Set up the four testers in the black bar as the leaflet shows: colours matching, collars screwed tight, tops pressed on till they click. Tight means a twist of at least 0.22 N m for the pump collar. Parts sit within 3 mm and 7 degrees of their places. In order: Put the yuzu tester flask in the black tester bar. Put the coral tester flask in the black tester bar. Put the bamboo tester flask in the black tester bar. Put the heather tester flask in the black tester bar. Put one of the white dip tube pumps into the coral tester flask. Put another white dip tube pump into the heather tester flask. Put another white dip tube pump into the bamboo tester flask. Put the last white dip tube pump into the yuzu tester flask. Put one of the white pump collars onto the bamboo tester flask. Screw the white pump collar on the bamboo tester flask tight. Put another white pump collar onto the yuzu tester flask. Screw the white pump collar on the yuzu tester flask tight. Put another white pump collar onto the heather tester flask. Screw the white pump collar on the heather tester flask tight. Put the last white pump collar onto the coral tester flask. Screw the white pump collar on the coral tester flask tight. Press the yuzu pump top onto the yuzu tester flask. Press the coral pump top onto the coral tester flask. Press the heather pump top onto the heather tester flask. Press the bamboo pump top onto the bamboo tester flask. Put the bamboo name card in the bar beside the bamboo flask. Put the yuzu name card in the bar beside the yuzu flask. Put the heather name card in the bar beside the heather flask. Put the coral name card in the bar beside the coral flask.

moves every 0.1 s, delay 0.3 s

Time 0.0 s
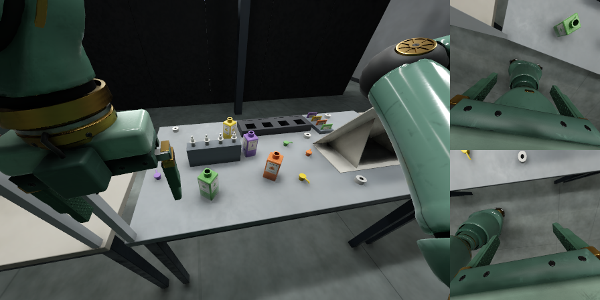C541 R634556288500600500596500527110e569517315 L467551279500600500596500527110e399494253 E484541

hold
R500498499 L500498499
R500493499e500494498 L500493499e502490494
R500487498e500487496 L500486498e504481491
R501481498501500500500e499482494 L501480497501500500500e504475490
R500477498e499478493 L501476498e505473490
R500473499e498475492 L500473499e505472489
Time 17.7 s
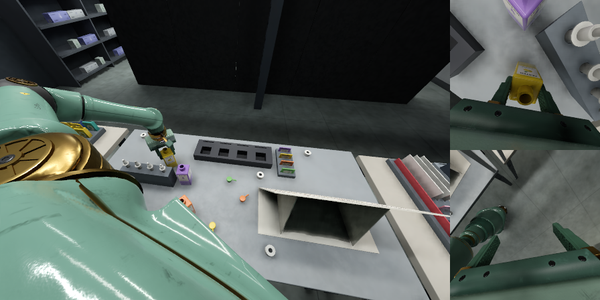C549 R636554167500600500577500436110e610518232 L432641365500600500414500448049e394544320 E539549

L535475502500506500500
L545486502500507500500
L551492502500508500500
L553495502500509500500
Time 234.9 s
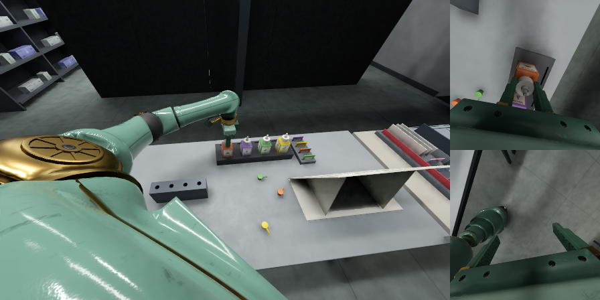C549 R636554167500600500577500436110e610518232 L503630374500600501485499599032e440575338 E539549

L499500500501500501509
hold
hold
L501499499500496500500
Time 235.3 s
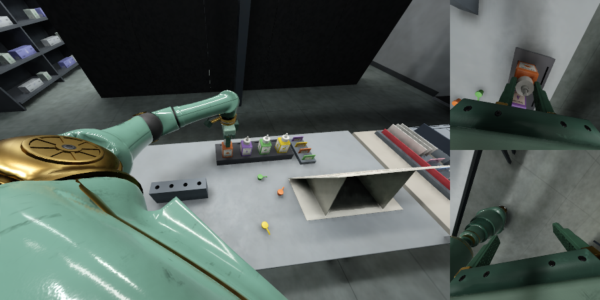C549 R636554167500600500577500436110e610518232 L503630374500600501486499599046e440575338 E539549

L500499499500478500500
L500500500500459500500
L500500500501450500500
L500499499501448500500
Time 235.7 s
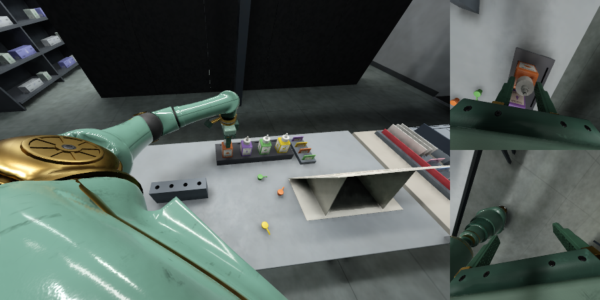C549 R636554167500600500577500436110e610518232 L503630374499600501479499598041e440575338 E539549

L500499499501447500500
L499499500500447500500
L499500500500447500500
L500500500501447500500
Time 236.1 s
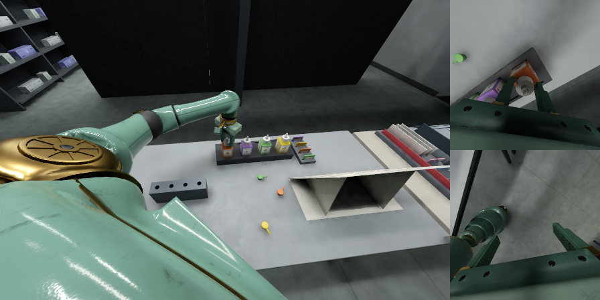C549 R636554167500600500577500436110e610518232 L503630374499600501425499566041e440574338 E539549

L500499500501449500500
L500499499501448500500
L500500499500447500500
L500500500500447500500
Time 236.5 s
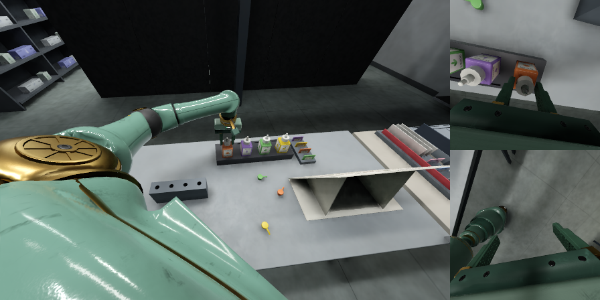C549 R636554167500600500577500436110e610518232 L503630374499600500401499483041e440572339 E539549

L500499500500448500500
L500499500501448500500
L499500499501447500500
L499500500500447500500
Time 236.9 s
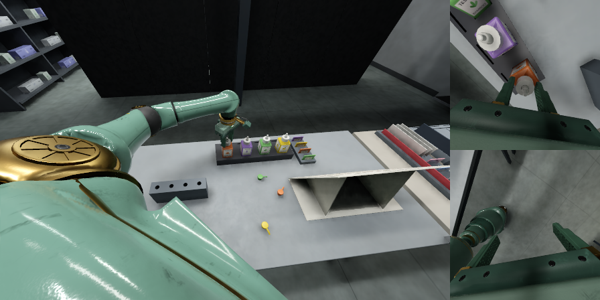C549 R636554167500600500577500436110e610518232 L503630374500600499442499419041e440571340 E539549

L500499500500448500500
L500499500500448500500
L500499499500448500500
L500500499500447500500
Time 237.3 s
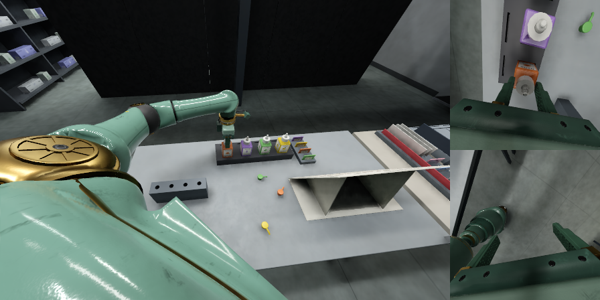C549 R636554167500600500577500436110e610518232 L503630374500600499517499401041e439569340 E539549

L500500500501448500500
L500499500501448500500
L499499500500448500500
L499500500500451500500
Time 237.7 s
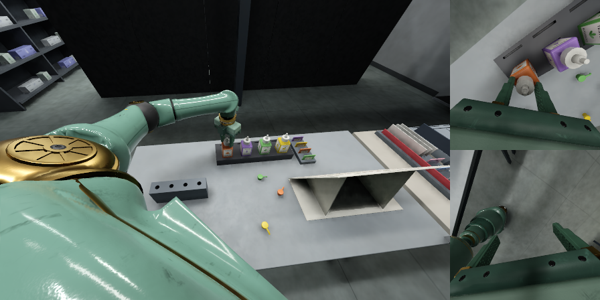C549 R636554167500600500577500436110e610518232 L503630374501600499576499435041e439568341 E539549

L500500500500470500500
L500499500500489500500
hold
hold
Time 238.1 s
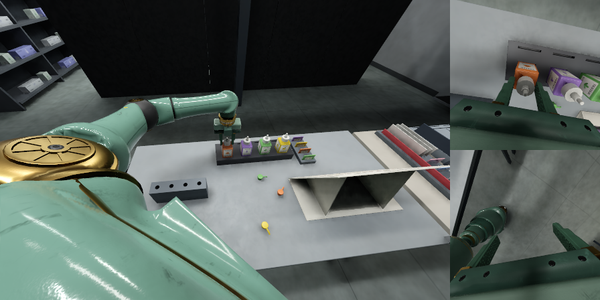C549 R636554167500600500577500436110e610518232 L503630374501600500599499511041e438567341 E539549

L500500500500500500460
hold
hold
hold
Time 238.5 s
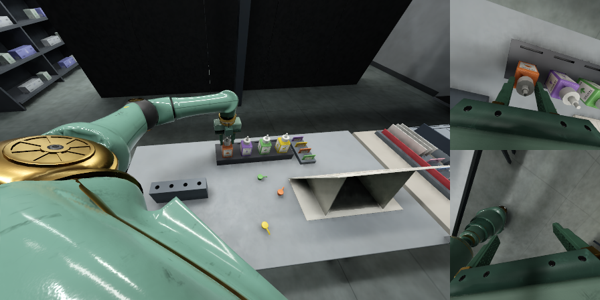C549 R636554167500600500577500436110e610518232 L503630374501600500599499515036e438566341 E539549

hold
hold
L500501499
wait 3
L500501500500504500500
L500501500500522500500
L499501500500541500500
L499500499499551500500
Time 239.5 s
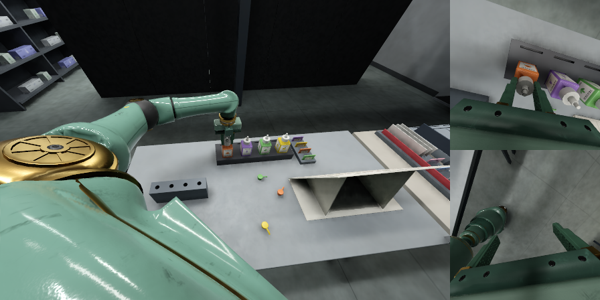C549 R636554167500600500577500436110e610518232 L503630374501600500599499515032e439566341 E539549

L499501499499553500500
L499501500499552500500
L499501500499552500500
L499501499499552500500
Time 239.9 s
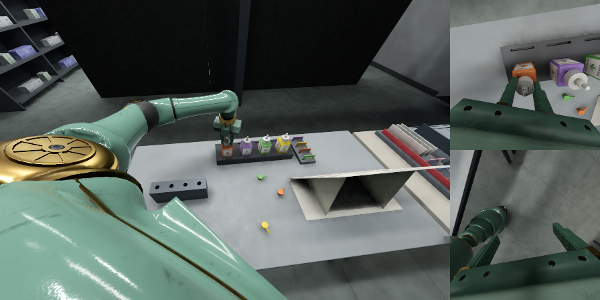C549 R636554167500600500577500436110e610518232 L503630374501600500594499465032e438567341 E539549

L499501499500551500500
L499501499500553501500
L499501499499553501500
L499501500499552501500
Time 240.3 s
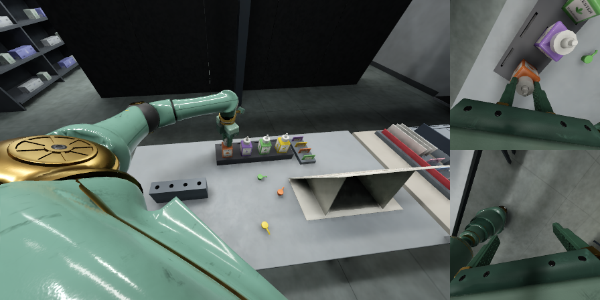C549 R636554167500600500577500436110e610518232 L503630374501600499550499413032e439569340 E539549

L499501500499552500500
L499501499499552500500
L499501499499552500500
L499501499499552501500
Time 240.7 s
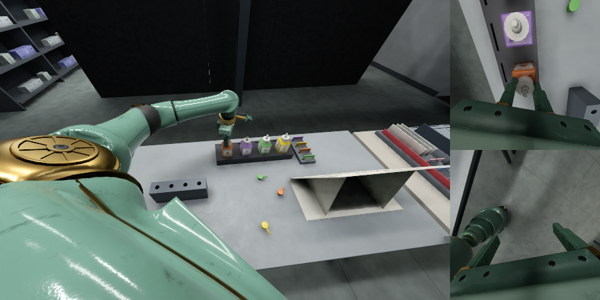C549 R636554167500600500577500436110e610518232 L503630374500600499465499406032e439570340 E539549

L498500499499552501500
L498501499499552501500
L498501500499552501500
L499501500499552501500
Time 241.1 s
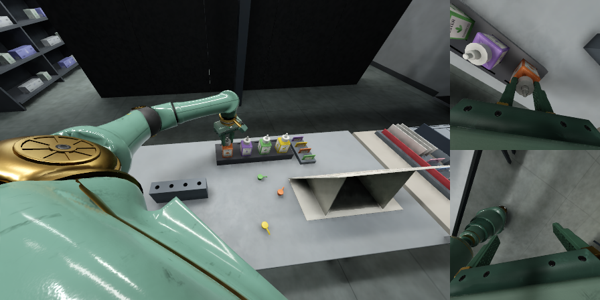C549 R636554167500600500577500436110e610518232 L504630374500600500414500450032e440572339 E539549

L499501500500552501500
L499501500500552501500
L498500500500552501500
L498501500500552501500
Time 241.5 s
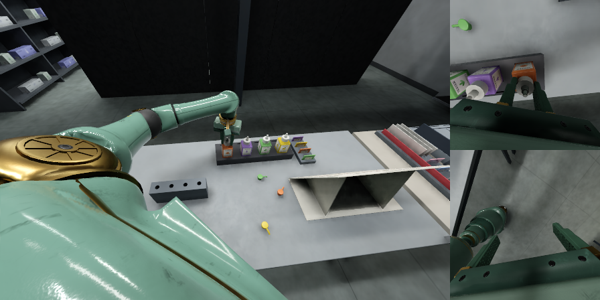C549 R636554167500600500577500436110e610518232 L503630374500600500403500525032e440573339 E539549

L499500501500549501500
L499500501500531501500
L499500500500511501500
L499500500
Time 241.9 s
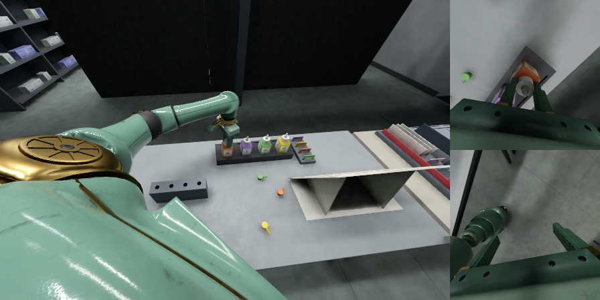C549 R636554167500600500577500436110e610518232 L503630374500600501457500591032e439574338 E539549

hold
L499500500500500500514
L499500500501500500509
hold
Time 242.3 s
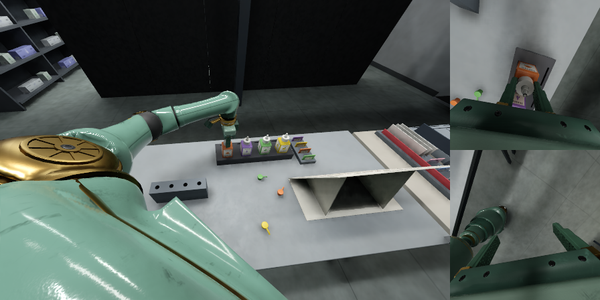C549 R636554167500600500577500436110e610518232 L503630374500600501484499599032e440574338 E539549

L500500500500500501500
L500500500500496501500
L500499500500478500500
L500499499500459500500
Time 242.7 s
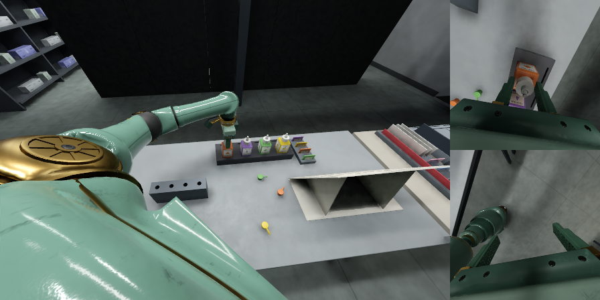C549 R636554167500600500577500436110e610518232 L503631374500600501484499599041e440575338 E539549

L500499499501449500500
L500499500501448500500
L500500500501448500500
L500500500500448500500
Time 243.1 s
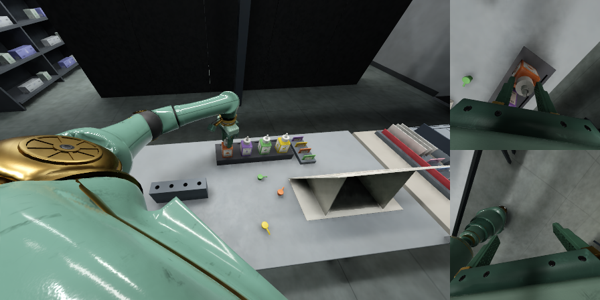C549 R636554167500600500577500436110e610518232 L503631374499600500454499589041e440574338 E539549

L499499499500448500500
L499499499501448500500
L500500499501448500500
L500500500500447500500
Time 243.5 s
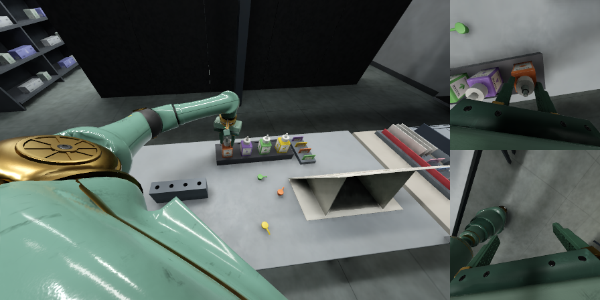C549 R636554167500600500577500436110e610518232 L503631374499600500405499530041e440573339 E539549

L500499500500448500500
L500499500501448500500
L500500499500449501500
L500500499500448500500
